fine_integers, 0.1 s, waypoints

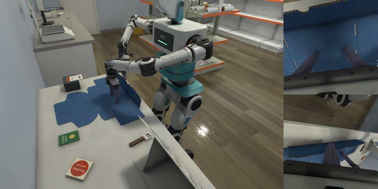R 328 -221 849, 23 56 -79, -12 82 55, 0. L 461 -102 795, 1 0 -100, 3 100 0, 100. Base. Camera 748 871 1522, -38 -72 -58, -88 47 -1
32837,-22092,84909,-729,27509,8570,0,46133,-10158,79487,405,31353,-3,9986,0,0,0

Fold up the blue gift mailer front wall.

32300,-22077,84714,-683,27632,8577,0,45841,-10166,78491,519,31443,42,10000,39,2,5
